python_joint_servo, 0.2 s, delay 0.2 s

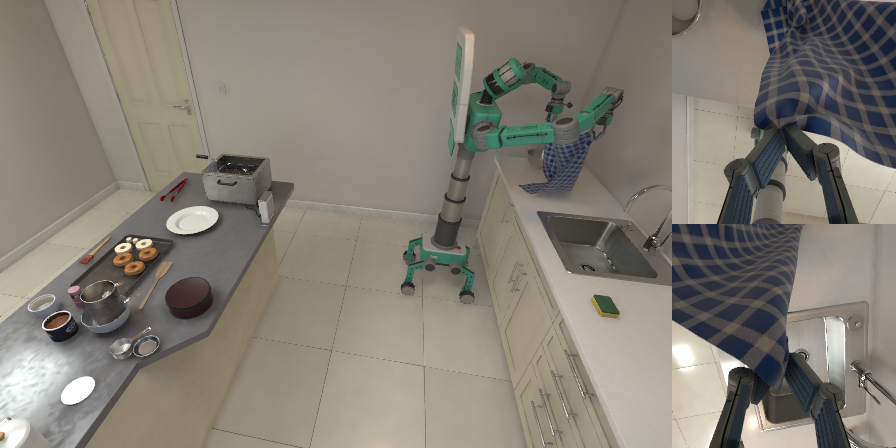R joints 115 36 91 82 -73 -100 -22, 564 -245 450, 10 8 -99, 94 -34 7, 3. L joints 125 15 80 96 -60 -87 101, 437 28 409, 6 1 -100, 40 -92 1, 3. Torso joints 486. Base. Camera -424 -2171 1107, -15 80 -58, 98 19 1
right.servo_j([2.001, 0.633, 1.582, 1.434, -1.281, -1.750, -0.383])
right.gripper.move(0.003)
left.servo_j([2.181, 0.256, 1.401, 1.680, -1.055, -1.513, 1.769])
left.gripper.move(0.003)
torso.move(0.486)
base.move(0.000, 0.000, 0.000)

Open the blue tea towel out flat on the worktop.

right.servo_j([2.259, 0.593, 1.403, 1.394, -1.025, -1.790, -0.444])
right.gripper.move(0.000)
left.servo_j([2.272, 0.361, 1.482, 1.617, -0.992, -1.695, 1.519])
left.gripper.move(0.000)
torso.move(0.485)
